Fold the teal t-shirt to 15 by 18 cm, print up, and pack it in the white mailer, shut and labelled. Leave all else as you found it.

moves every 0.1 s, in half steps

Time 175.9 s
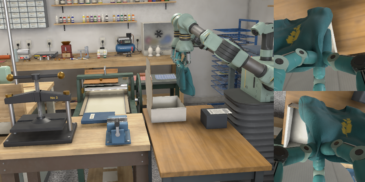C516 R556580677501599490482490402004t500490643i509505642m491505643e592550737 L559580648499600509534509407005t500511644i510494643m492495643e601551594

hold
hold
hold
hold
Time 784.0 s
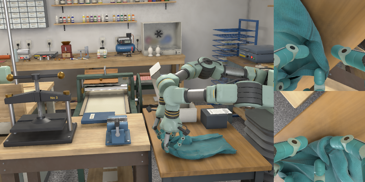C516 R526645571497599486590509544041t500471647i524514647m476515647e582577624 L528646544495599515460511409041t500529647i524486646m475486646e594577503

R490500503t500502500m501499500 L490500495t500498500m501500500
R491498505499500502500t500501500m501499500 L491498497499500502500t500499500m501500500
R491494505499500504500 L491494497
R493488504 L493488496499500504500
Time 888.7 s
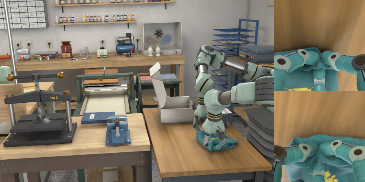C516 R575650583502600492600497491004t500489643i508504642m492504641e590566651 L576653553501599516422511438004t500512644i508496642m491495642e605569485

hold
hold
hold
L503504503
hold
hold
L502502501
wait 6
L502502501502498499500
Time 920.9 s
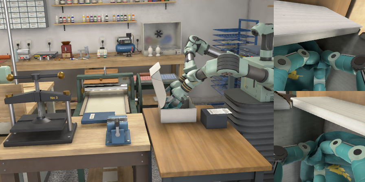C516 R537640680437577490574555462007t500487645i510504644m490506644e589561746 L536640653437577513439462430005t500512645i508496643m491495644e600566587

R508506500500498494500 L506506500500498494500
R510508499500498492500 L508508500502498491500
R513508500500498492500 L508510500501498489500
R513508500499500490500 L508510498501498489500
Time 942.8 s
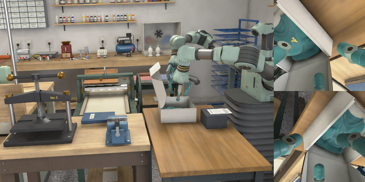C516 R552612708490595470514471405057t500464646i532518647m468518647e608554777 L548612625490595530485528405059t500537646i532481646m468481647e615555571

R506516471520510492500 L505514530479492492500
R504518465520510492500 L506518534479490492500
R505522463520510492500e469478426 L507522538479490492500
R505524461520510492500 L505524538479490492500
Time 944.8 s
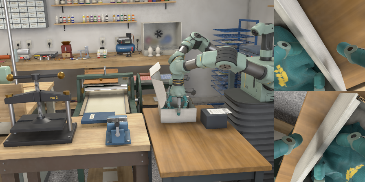C516 R553640694500600500500500400057t500464646i532518647m468518647e592556749 L549640639500600500500500400059t500537646i532481646m468481647e600560594

R504526505 L503526495
R503518503 L503518497
hold
R502502501
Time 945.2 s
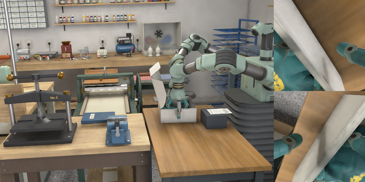C516 R554644695500600500500500400057t500464646i532518647m468518647e591559749 L549644638500600500500500400059t500537646i532481646m468481647e599563593

L502498499
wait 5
L502496499
hold
hold
L502498499
hold
R502498499
R502502499 L502502499
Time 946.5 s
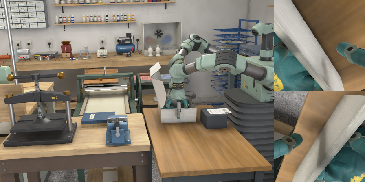C516 R554644695500600500500500400057t500464646i532518647m468518647e591559749 L549644638500600500500500400059t500537646i532481646m468481647e599563593

R502506499 L502506499
R502514499 L502514499
R502520499 L502520499498502499500
R502524501 L502524499
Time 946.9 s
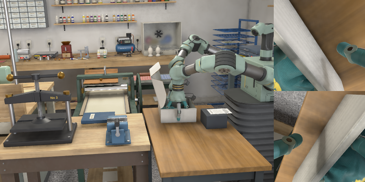C516 R553647695500600500500500400057t500464646i532518647m468518647e590560749 L549647638500600500500500400059t500537646i532481646m468481647e599564593

R502526501 L502524499
R502520501 L502518499
R502514499 L502514501
R501506498
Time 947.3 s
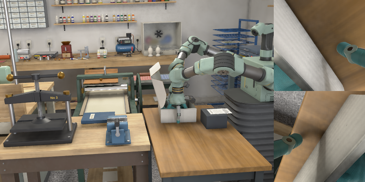C516 R553651695500600500499500400057t500464646i532518647m468518647e589562749 L549651638500600499499499400059t500537646i532481646m468481647e598566594

R503502497 L503502503
R503500495 L504498505
R503498491 L504498507
R503498489 L505498509
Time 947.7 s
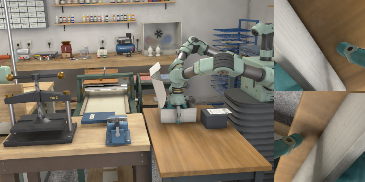C516 R553651694500600500500500400057t500464646i532518647m468518647e589563748 L549651639500600499499499400059t500537646i532481646m468481647e597566594

R504498486 L503498511
R504498486 L504498513e496500516
R504496486 L504496513
R502496487 L503496511
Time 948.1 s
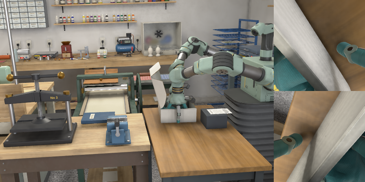C516 R554651692500600500500500400057t500464646i532518647m468518647e588563746 L549651641500600499499499400058t500537646i532481646m468481647e597566596

R503496489 L503496511
R503498491
R502498493 L504498505
hold
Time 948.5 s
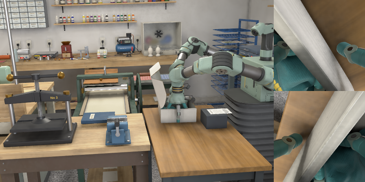C516 R554651690500600500499500400057t500464646i532518647m468518647e588563745 L549651643500600499499499400058t500537646i532481646m468481647e597566597

hold
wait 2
R503496503 L503498497
R504496507 L503498495
R503496511 L503496489
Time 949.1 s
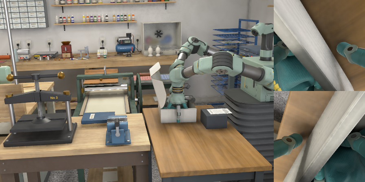C516 R554651691500600500500500400057t500464646i532518647m468518647e588563745 L549651642500600499499499400058t500537646i532481646m468481647e597566597

R503498516 L502496487
R501496518 L501496483
R503496518 L502496485
R502496514 L502494487
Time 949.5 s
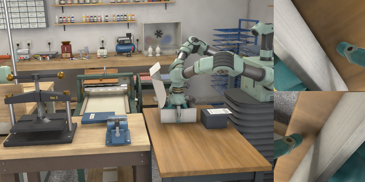C516 R554651694500600500500500400057t500464646i532518647m468518647e589563748 L549651640500600499499499400058t500537646i532481646m468481647e597566595

R503494511 L503494489
R502488506 L502488493
R503480503 L503482495
R502470499 L502470499
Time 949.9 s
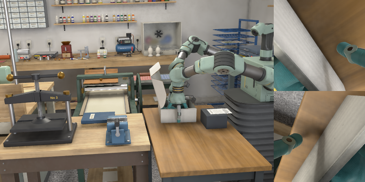C516 R554649695500600500499500400057t500464646i532518647m468518647e589562749 L549649638500600499499499400058t500537646i532481646m468481647e598565594

R502460499 L502460499
R502454499 L502456501
R504454501 L504456501
R502460501 L502462501
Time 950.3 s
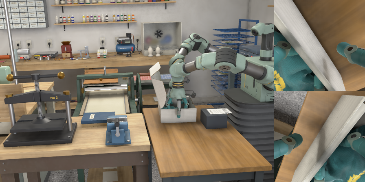C516 R554642695500600500500500400057t500464646i532518647m468518647e591558749 L549642639500600499499499400058t500537646i532481646m468481647e600561594

R502470499 L502472499
R502482499 L502482499
hold
hold
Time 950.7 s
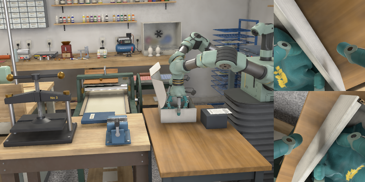C516 R554639695500600500500500400057t500464646i532518647m468518647e592556749 L549639639500600499499499400058t500537646i532481646m468481647e600559594

hold
R502492499 L502492499
R502484499 L502486501
R504472499 L502474501
R504464499 L504464501
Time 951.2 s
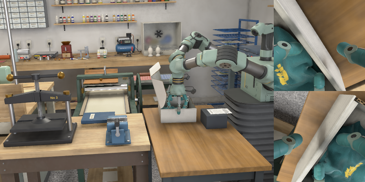C516 R554637695500600500500500400057t500464646i532518647m468518647e593555749 L549637639500600499499499400058t500537646i532481646m468481647e601558595

R504456499 L504454501
R503452497 L504450501
R503452497 L503452503502498501500
R502454499t500503500i497498500m503498500 L502454501t500497500i497502500m503502500
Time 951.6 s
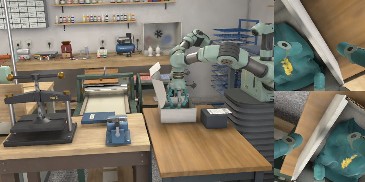C516 R554629694500600500500500400057t500464646i531518647m468518647e595552749 L550629639500600500500500400058t500537646i532481646m468481647e603555595

R501458504498498501500t500506499i492495498m508496498 L501458498502500501500t500496500
R502462508496498501500t500502500i498498500m503499500 L502460491504502501500t500498500i497502499m503502499
R501464516492496502500t500507498i491495497m509495497 L501464483507504504500t500490498i486508496m514508496
R501464525489496503500t500499501i502501501m498501501 L499464475512504505500t500497500i495503499m505503499
